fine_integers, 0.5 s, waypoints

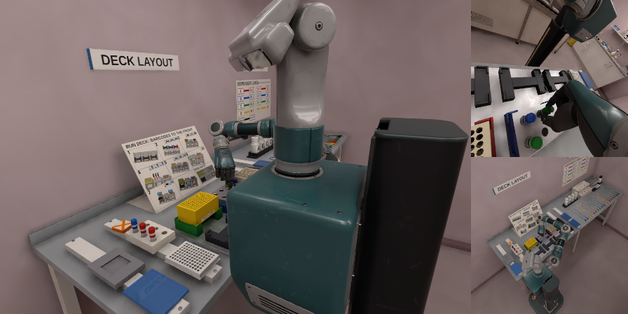R 436 -365 100, 0 1 -100, -70 71 1, 6, tips 16 32 125, 16 60 125, 7 45 64, -10 43 57, -21 41 52. Base. Camera -66 356 489, 52 -80 -30, -84 -54 -4
43583,-36483,9972,-11960,29034,159,568,1567,3177,12461,1574,6006,12526,666,4484,6399,-1014,4275,5735,-2141,4118,5197,0,0,0

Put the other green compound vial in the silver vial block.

43530,-36423,10168,-11965,29032,170,737,1562,3070,12464,1580,6119,12535,667,4480,6322,-1024,4288,5729,-2100,4113,5205,-4,-20,1
